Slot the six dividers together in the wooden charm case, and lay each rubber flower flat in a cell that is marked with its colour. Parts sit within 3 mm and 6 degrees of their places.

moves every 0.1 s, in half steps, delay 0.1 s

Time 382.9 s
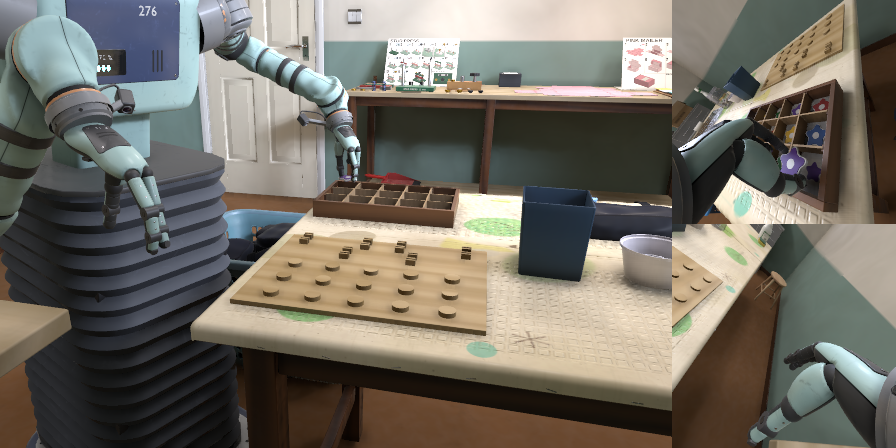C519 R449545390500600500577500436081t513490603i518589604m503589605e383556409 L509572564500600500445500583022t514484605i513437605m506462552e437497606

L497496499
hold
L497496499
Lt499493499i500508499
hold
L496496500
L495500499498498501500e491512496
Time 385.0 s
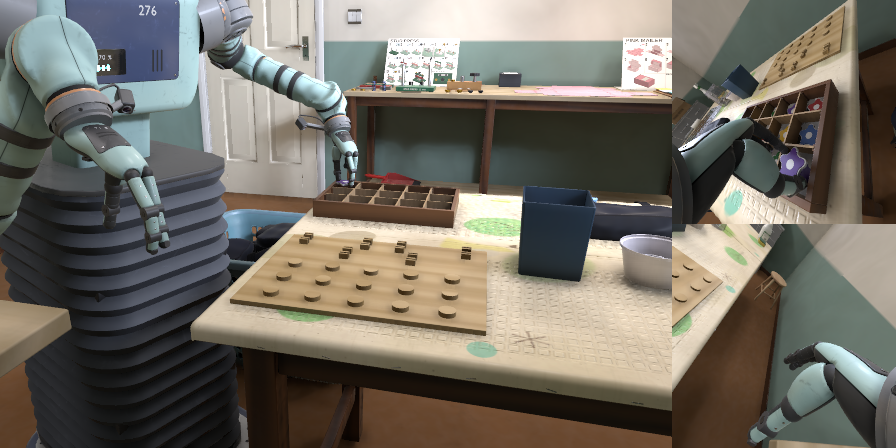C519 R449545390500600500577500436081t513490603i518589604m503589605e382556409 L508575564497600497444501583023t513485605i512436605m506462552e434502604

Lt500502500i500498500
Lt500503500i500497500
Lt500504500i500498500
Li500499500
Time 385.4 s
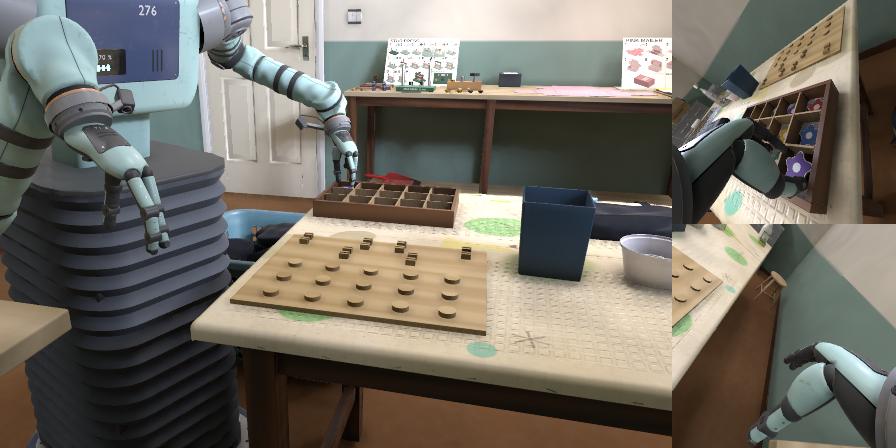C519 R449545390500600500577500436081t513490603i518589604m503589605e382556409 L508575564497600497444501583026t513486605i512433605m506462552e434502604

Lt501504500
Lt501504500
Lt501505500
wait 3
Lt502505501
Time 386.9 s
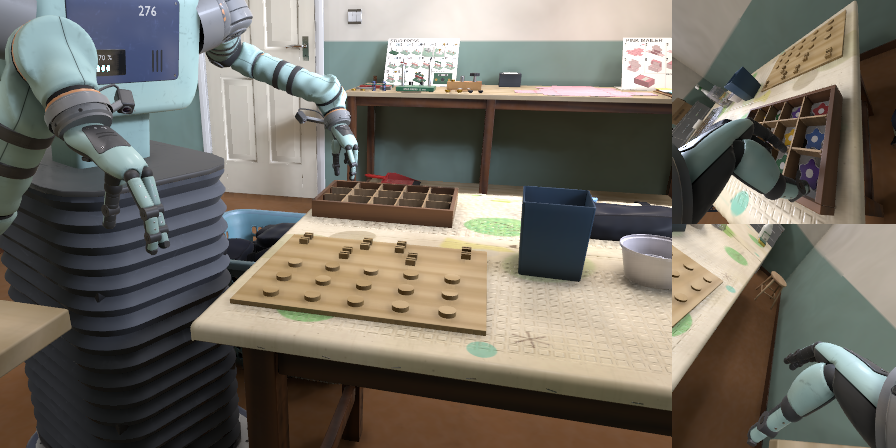C519 R449545390500600500577500436081t513490603i518589604m503589605e383556409 L508571564497600498444500583029t513489605i512433605m506463558e433501604

hold
L499496498t500503500i501497500
L500496493500498496500t500509500i501492500m500500501e492514493
Re500500500 L504496486499498491500t500514500i500487500e480530489
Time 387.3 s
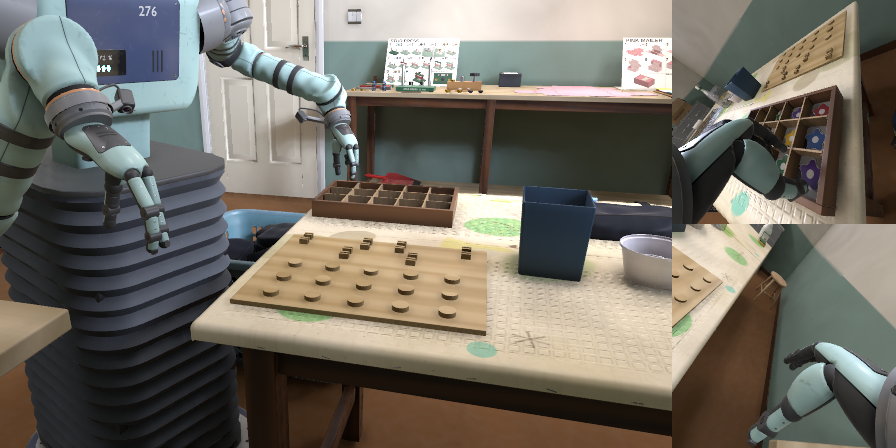C519 R449545390500600500577500436081t513490603i518589604m503589605e384556409 L508571564498600497444501583030t513490604i513431605m506463561e432502604

L505496481498496485500t500516500i500486500e473542481
L507494475499494482500t500514498i500486498
L507496475499494482500
L507496475498496480500t500504499
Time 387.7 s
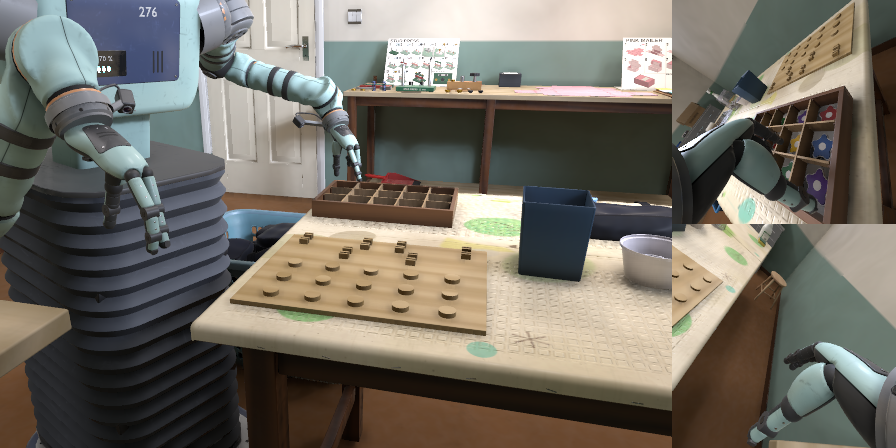C519 R449545390500600500577500436081t513490603i518589604m503589605e383556409 L510571559509600497441508580057t513508604i513413604m506464562e427510600

L507496475498496480500e473538474
Re496496500 L507496475499496482500
L507496475499496482500
L507496475500494479500
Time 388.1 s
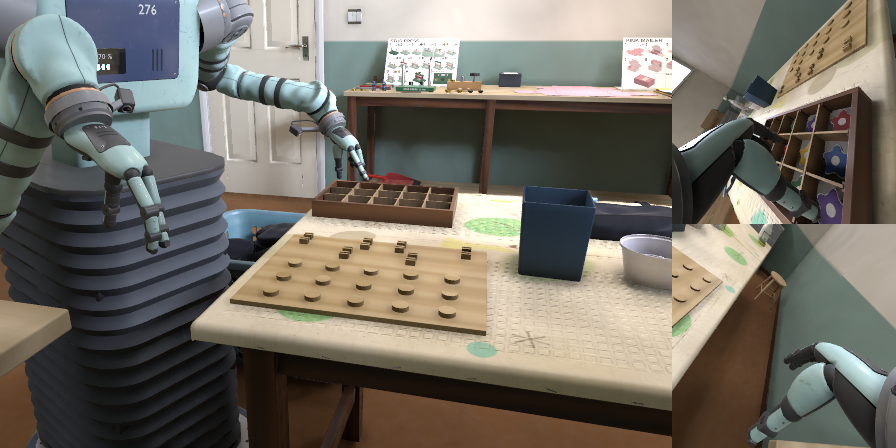C519 R449545390500600500577500436081t513490603i518589604m503589605e382556409 L512570554523597496440517578060t513511603i513412604m506464562e422518595

L508496474500494479500
L507496473499496482500
L507496475499496482500
L507498475499496482500
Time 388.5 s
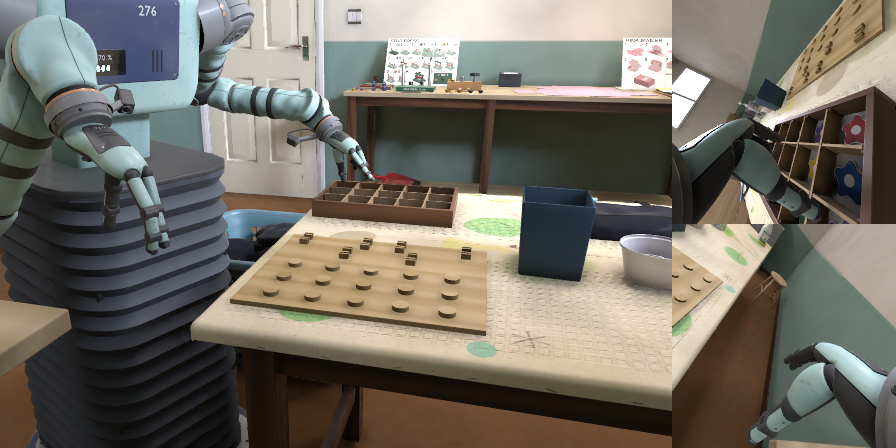C519 R449545390500600500577500436081t513490603i518589604m503589605e383556409 L515570548537593497440526576060t513511603i513412604m506464562e417526587

L505498481498496485500
L505496488
L500496496500500496500
hold
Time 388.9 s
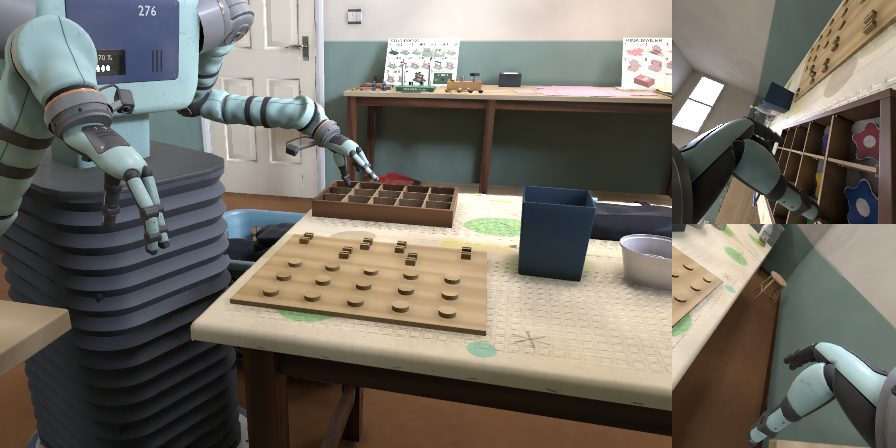C519 R449545389500600500577500436081t513490603i518589604m503589605e383556409 L517570544545589497441532574060t513511603i513412604m506464562e415529583

hold
hold
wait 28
L498498501
L498502501500498500500
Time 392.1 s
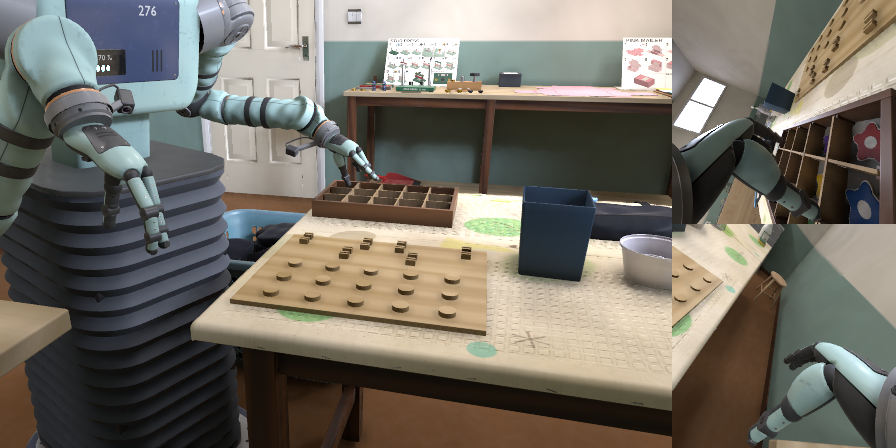C519 R449545390500600500577500436081t513490603i518589604m503589605e383556409 L517570544546589497442532575060t513511603i513412604m506464562e415529583

L497506502
L498508504
L498508504
L499508503
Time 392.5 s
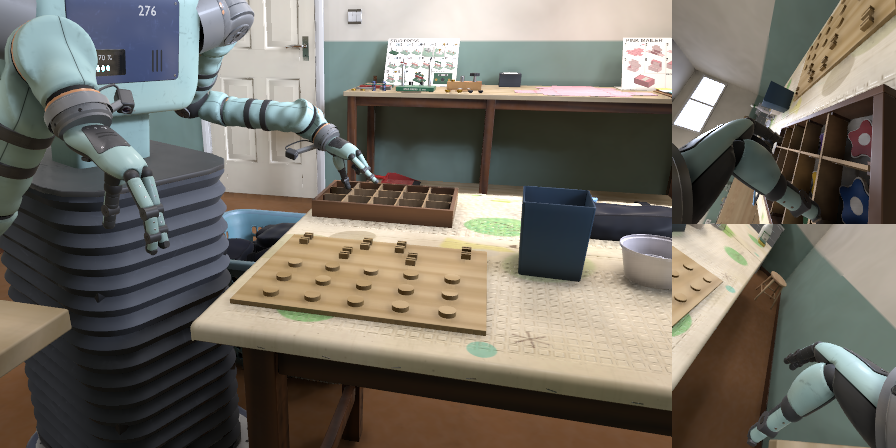C519 R449545389500600500577500436081t513490603i518589604m503589605e383556409 L516572545546589497441532574060t513511603i513412604m506464562e415530583

L499506503
L499506503e499506494
L499508503
L501510502
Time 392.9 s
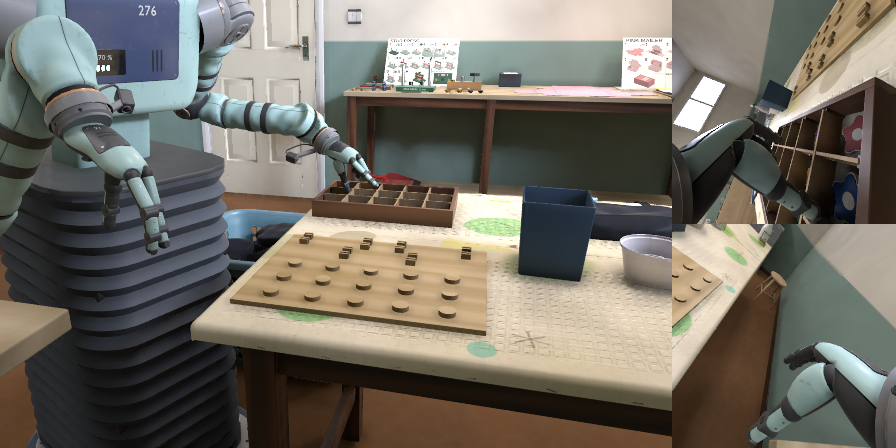C519 R449545389500600500577500436081t513490603i518589604m503589605e382556409 L517575545546589497441532574060t513510603i513412604m506464562e415531582

L500508500
L501508502
L501508502
L500506500
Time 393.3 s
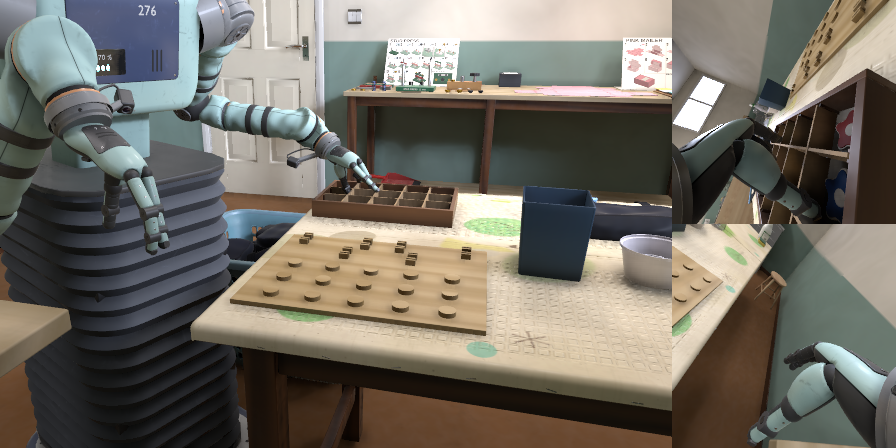C519 R449545389500600500577500436081t513490603i518589604m503589605e382556409 L517577545546589497441532574059t514510603i513412604m506464562e416531582

L498504501
L498502501
hold
L498496501
hold
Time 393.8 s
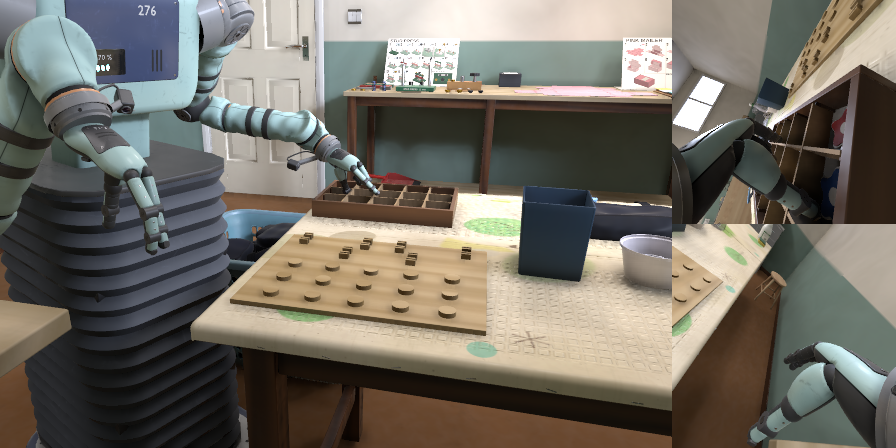C519 R449545389500600500577500436081t513490603i518589604m503589605e382556409 L517578545546589498441532574059t513510603i513412604m506464562e416532581

Lt499501500
hold
Lt499502499
hold
L498496501
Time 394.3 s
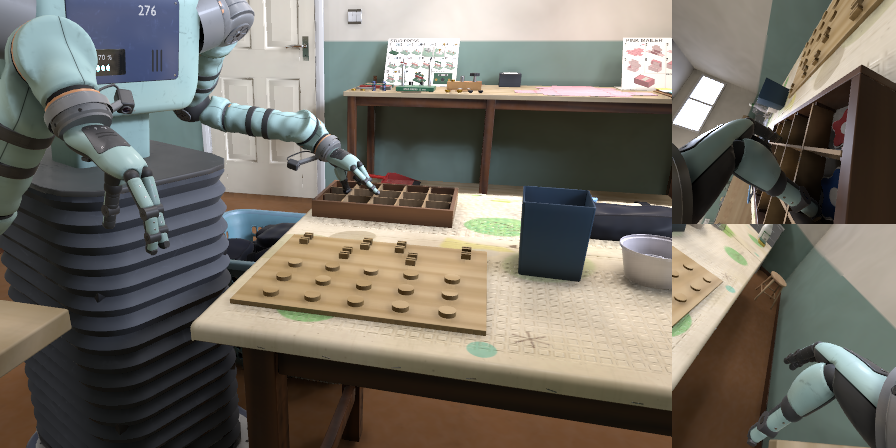C519 R449545389500600500577500436081t513490603i518589604m503589605e382556409 L517578545546589497441532574059t513510603i513412604m506464562e416532581

L498492501
L498488501
L496482500
L493476500t498501500
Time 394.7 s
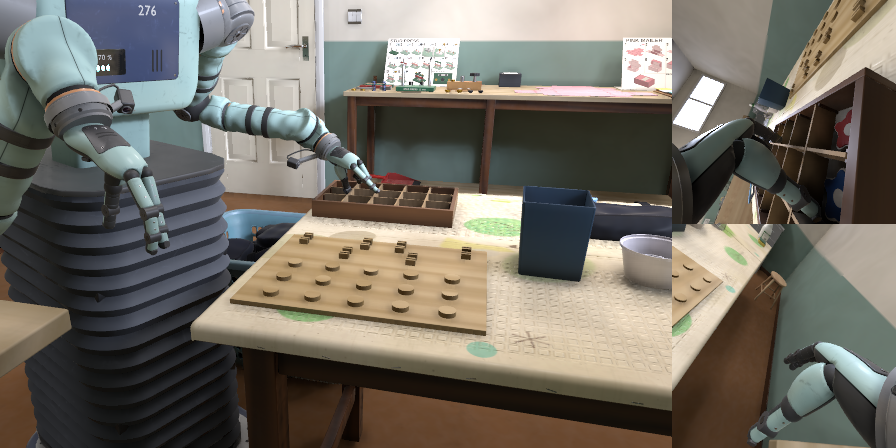C519 R449545389500600500577500436081t513490603i518589604m503589605e382556409 L517576545546589497441532574060t513511603i513412604m506464562e415531582

L493474500t498501500
L495474499
L500472500t499500500
L503474501t501499500
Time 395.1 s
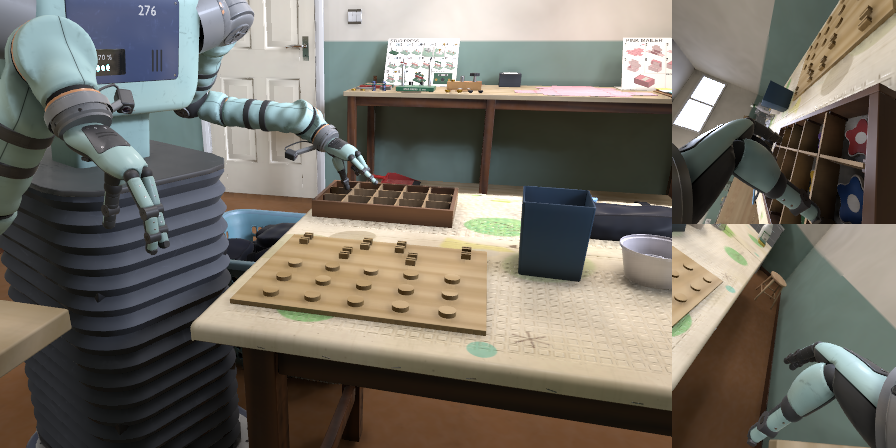C519 R449545390500600500577500436081t513490603i518589604m503589605e382556409 L516571545546589498441532574061t512511603i513412604m506464562e415529583

hold
L498494501
hold
hold
hold
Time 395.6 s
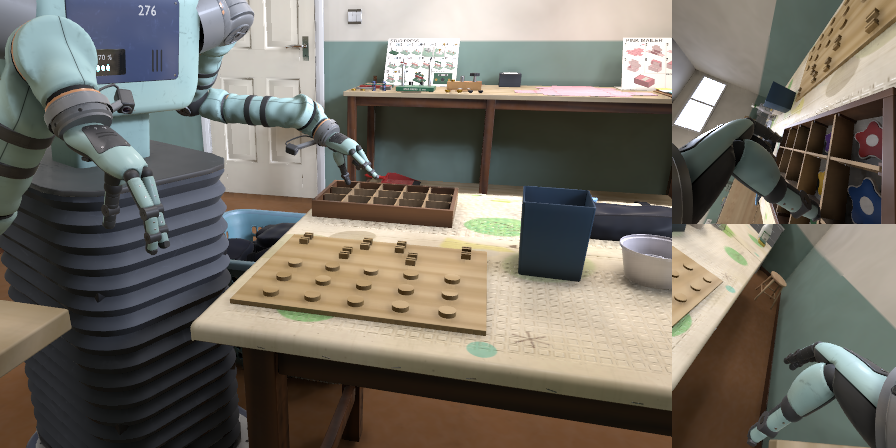C519 R449545390500600500577500436081t513490603i518589604m503589605e382556409 L517569545546589498441532574060t513510603i513412604m506464562e415529584

L503496498498504504500
L509496499493508508500
L514496501492512514500
L519494501489516518500
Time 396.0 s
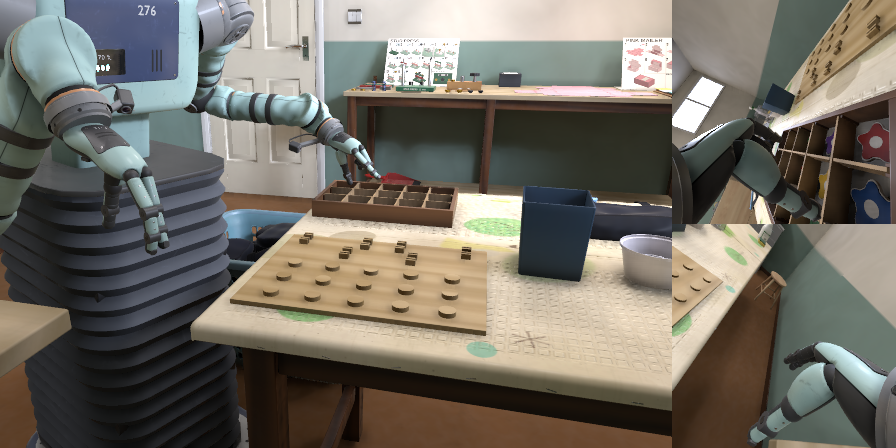C519 R449545389500600500577500436081t513490603i518589604m503589605e382556409 L518569545540591492443532576060t513510603i513412604m506464562e421526589

L522494501488518519500e568474542
L523494503488518519500
L522494501490518519500
L522496499490518519500
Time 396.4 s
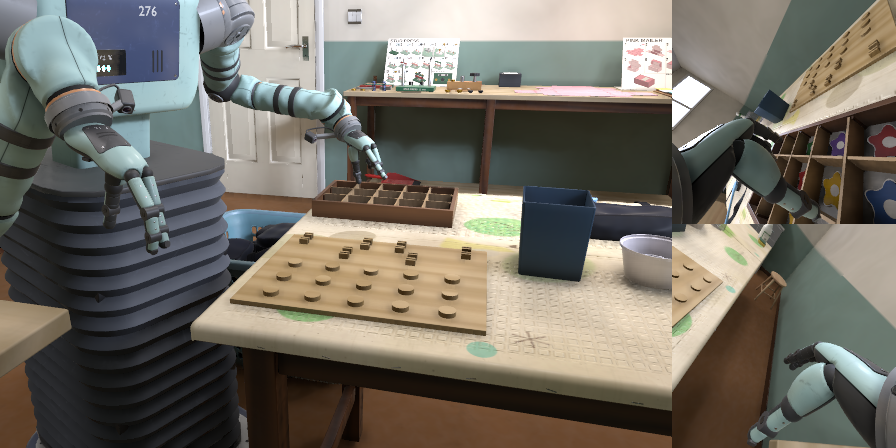C519 R449545390500600500577500436081t513490603i518589604m503589605e383556409 L523569545526595480449531580060t513510603i513412604m506464562e432521596

L523496500488518519500
L521496500488518519500
L521498500490518519500
L521498500490518519500
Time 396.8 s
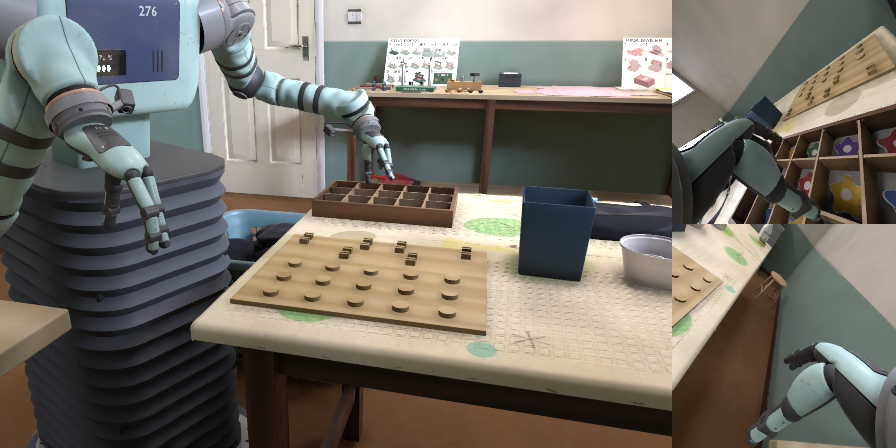C519 R449545390500600500577500436081t513490603i518589604m503589605e383556409 L528569544505595469457531585060t513510603i513412604m506464562e450519599

L521498500488518519500
L521498500488516519500
L519498501491516517500
L516498500493514516500
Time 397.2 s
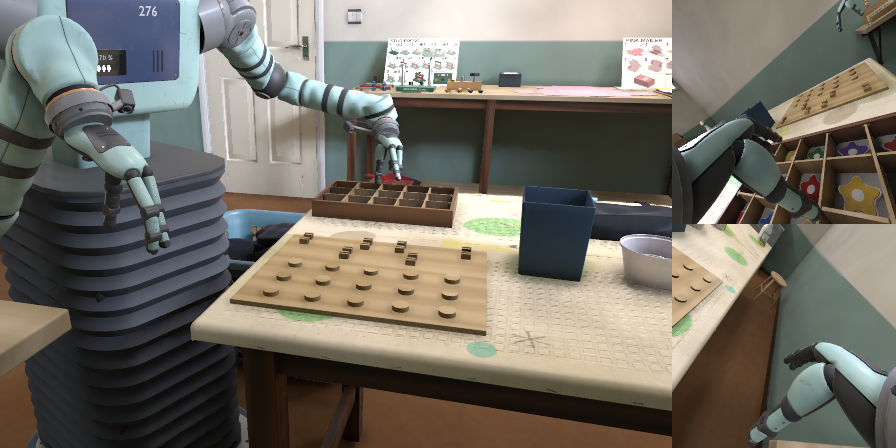C519 R449545390500600500577500436081t513490603i518589604m503589605e383556409 L532569544488591461464533587060t513510603i513412604m506464562e463519597

L513498499494510513500
L509498499495508507500
hold
hold
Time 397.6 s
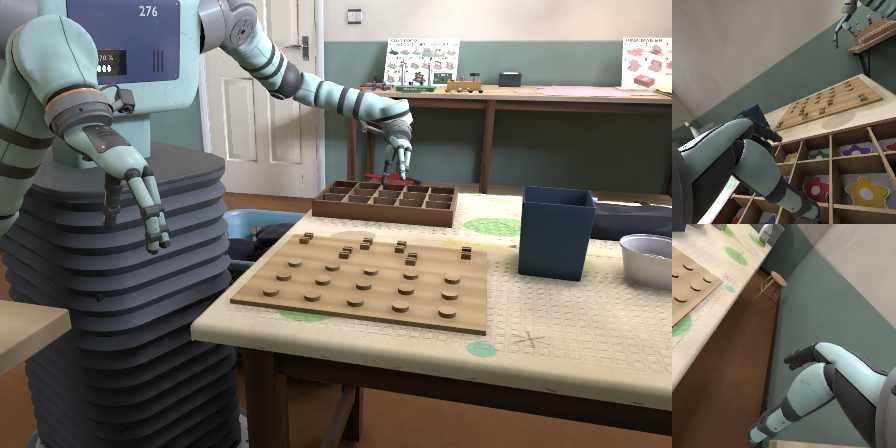C519 R449545390500600500577500436081t513490603i518589604m503589605e383556409 L534569544479588458467534588060t513510603i513412604m506464562e470520595

hold
hold
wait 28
L499498498
L499502498501502502500
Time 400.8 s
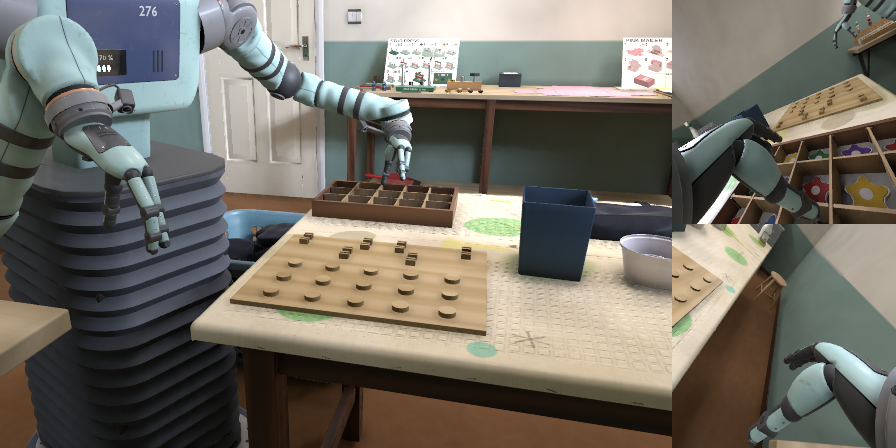C519 R449545390500600500577500436081t513490603i518589604m503589605e383556409 L534570544479589458467534588060t513510603i513412604m506464562e470520595

L499506498
L497508499
L496508500
L497506499
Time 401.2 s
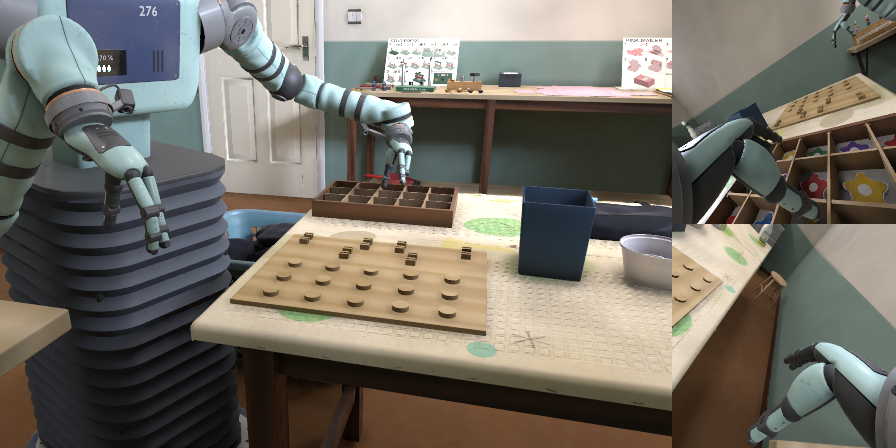C519 R449545390500600500577500436081t513490603i518589604m503589605e383556409 L534572544478588459467533589060t513510603i513412604m506464562e470521594

L497508499
L496508500
L496508500
L497508499
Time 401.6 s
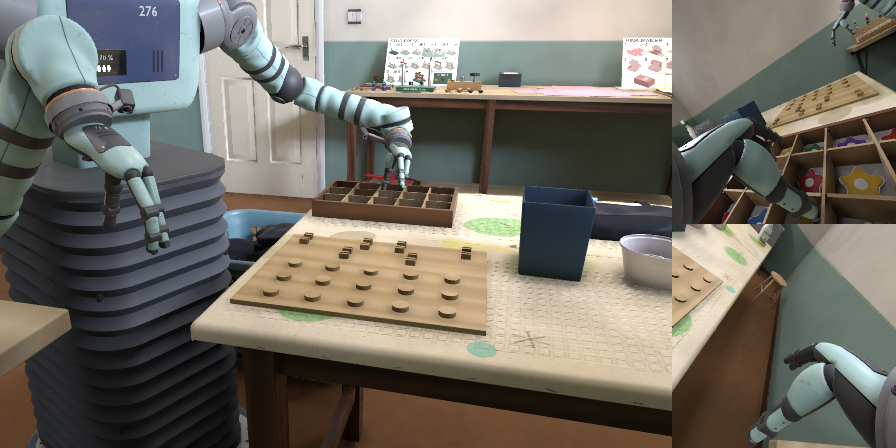C519 R449545390500600500577500436081t513490603i518589604m503589605e383556409 L534574544478588459467533589060t513510603i513412604m506464562e470522594

L497506499
L497506499
L497506499
L497506499
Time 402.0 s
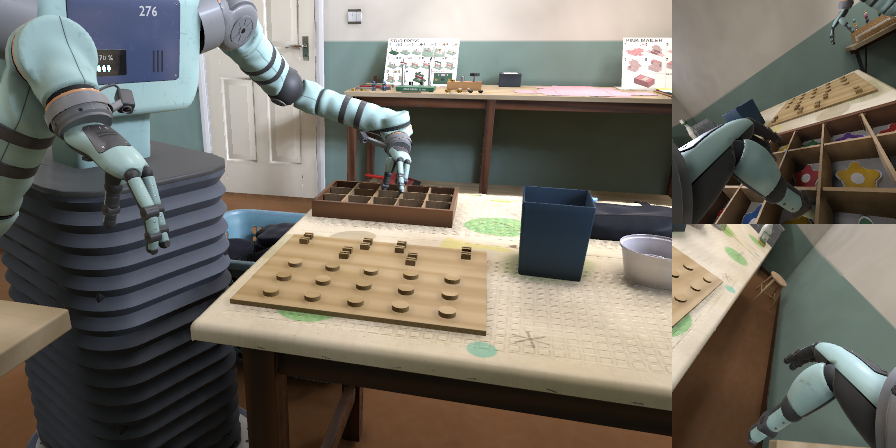C519 R449545390500600500577500436081t513490603i518589604m503589605e383556409 L534577543478588459467533589060t513510603i513412604m506464562e471523593

L497506499
L497504499
L497500499
L497498499
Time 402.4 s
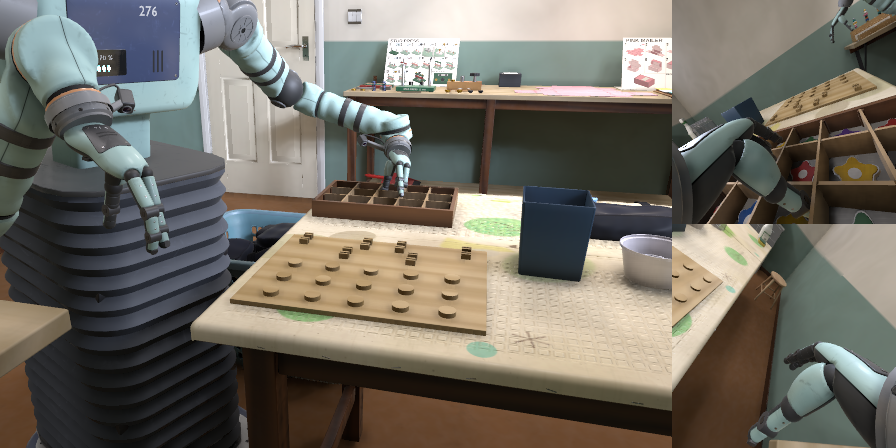C519 R449545390500600500577500436081t513490603i518589604m503589605e383556409 L534578543478588459467533589060t513510603i513412604m506464562e471524592

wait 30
L498492501
L498488501
L500484500
L503478501
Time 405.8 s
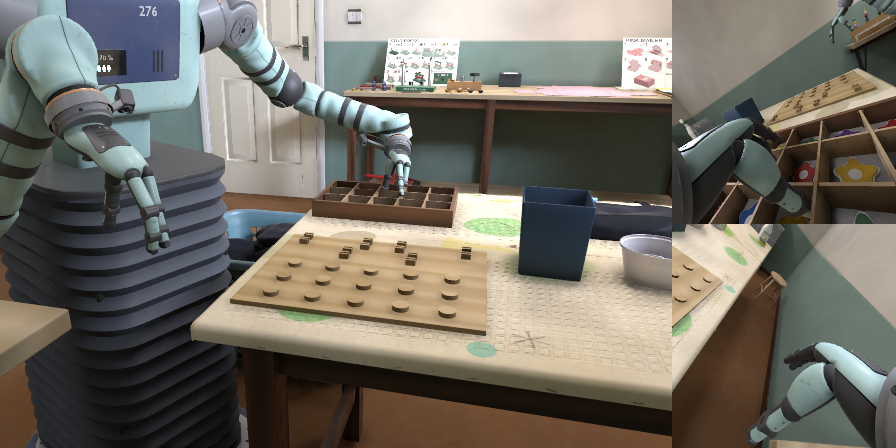C519 R449545390500600500577500436081t513490603i518589604m503589605e383556409 L534577543478589459467533589060t513510603i513412604m506464562e471524593

L504472502
L504470502
L504468502
L506466503502500499500
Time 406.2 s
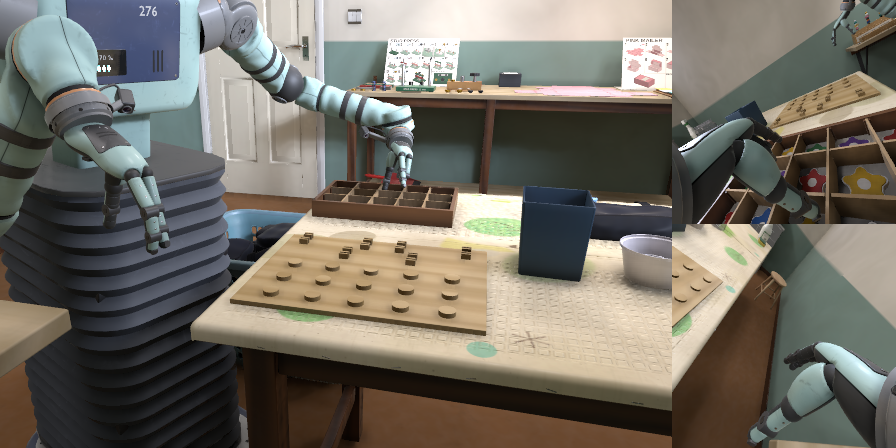C519 R449545390500600500577500436081t513490603i518589604m503589605e383556409 L535572544478589459467533589060t513510603i513412604m506464562e471520594

L508470502506500499500
L509476499510500497500
L511478499518502495500
L513474499522502494500
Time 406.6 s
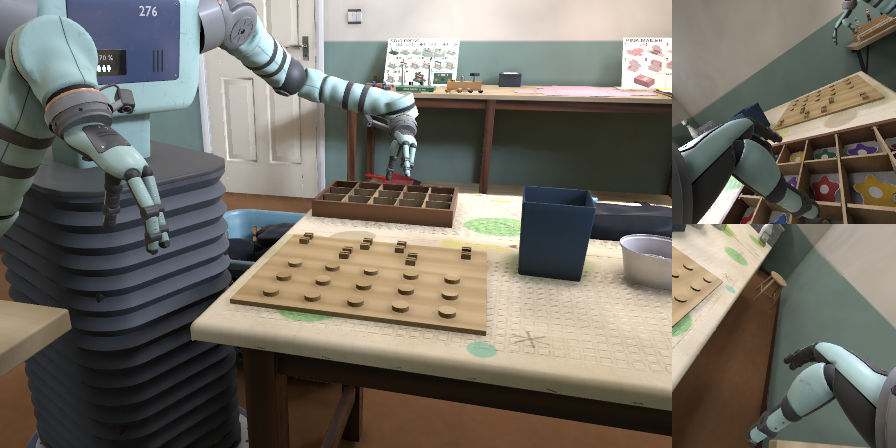C519 R449545390500600500577500436081t513490603i518589604m503589605e383556409 L538566544480591465468528591060t513510603i513412604m506464562e473515596

L516472500522502494500
L516472500522502494500
L518472499523502492500
L518472499523502492500
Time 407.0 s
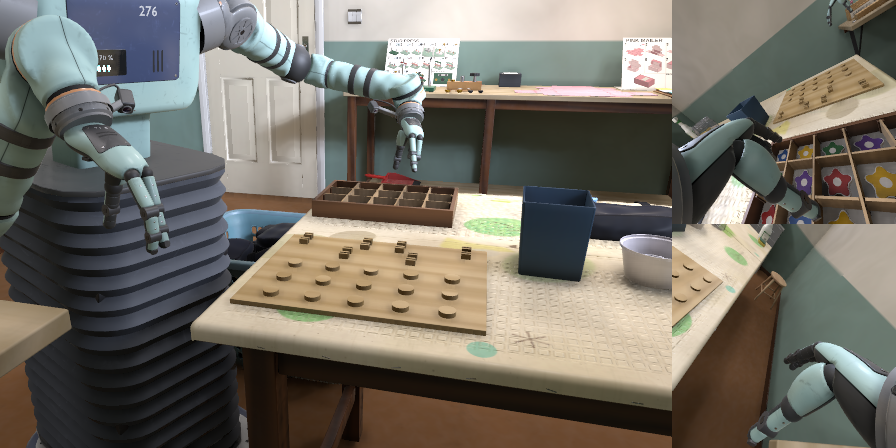C519 R449545390500600500577500436081t513490603i518589604m503589605e383556409 L542561545483597482470513595060t513510603i513412604m506464562e478507598

L516472500522500494500e526452501
L517472502522500494500
L516474500524502493500
L515474498524502493500
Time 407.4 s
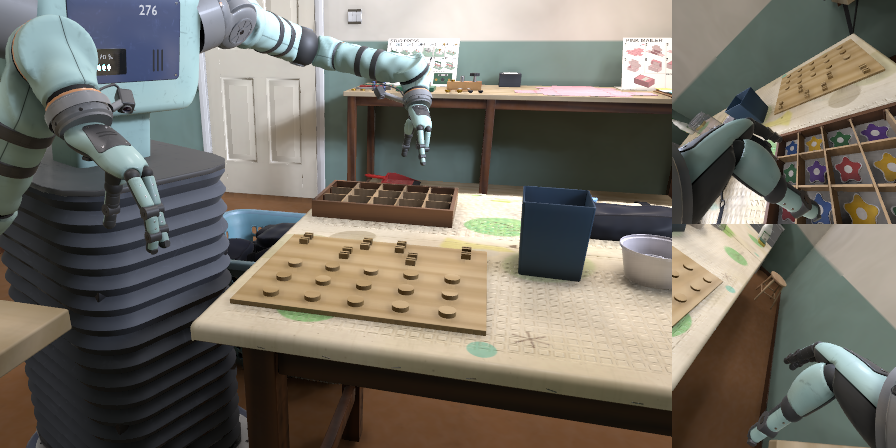C519 R449545390500600500577500436081t513490603i518589604m503589605e382555409 L546556546488599499471497596060t513510603i513412604m506464562e483497598

L518472499522502494500
L519474501521502493500
L514480501518502495500
L507484500511500496500
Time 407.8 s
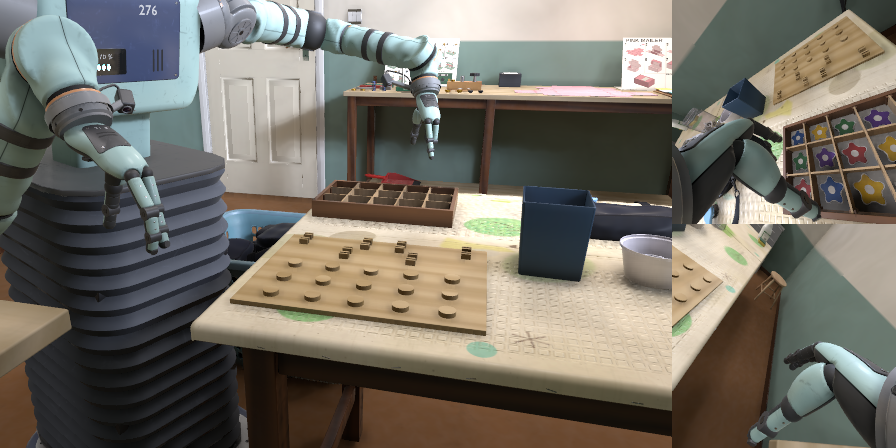C519 R449545390500600500577500436081t513490603i518589604m503589605e382555409 L551552546493598516473483595060t513510603i513412604m506464562e488489596

hold
hold
hold
hold
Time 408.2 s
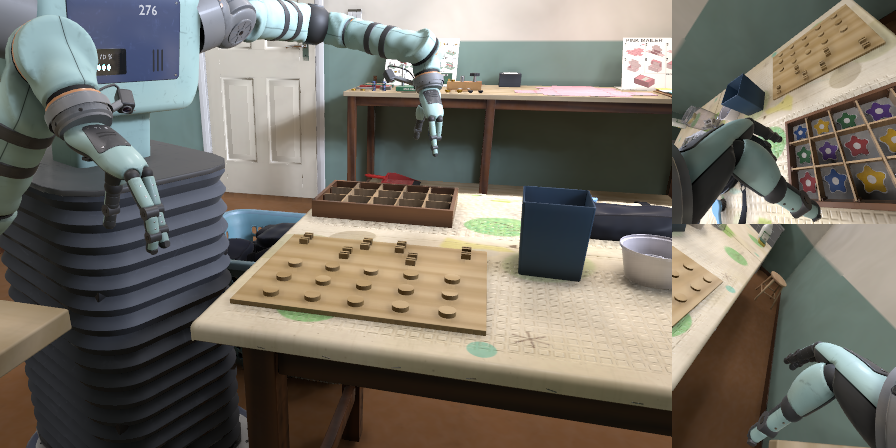C519 R449545390500600500577500436081t513490603i518589604m503589605e382556409 L552550546494598519472480594060t513510603i513412604m506464562e488488596

hold
hold
hold
hold
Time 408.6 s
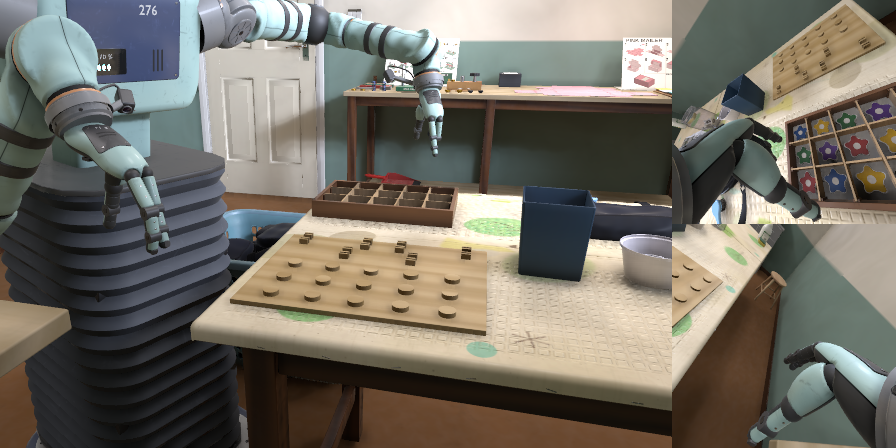C519 R449545390500600500577500436081t513490603i518589604m503589605e382556409 L552550546494598519472480594060t513510603i513412604m506464562e488488596

hold
hold
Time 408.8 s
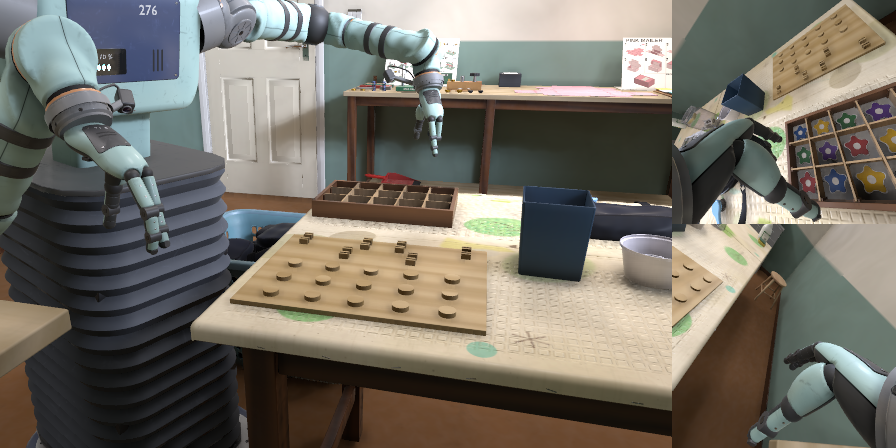C519 R449545390500600500577500436081t513490603i518589604m503589605e382556409 L552550546494598519472480594060t513510603i513412604m506464562e488488596

hold
hold
hold
hold
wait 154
done
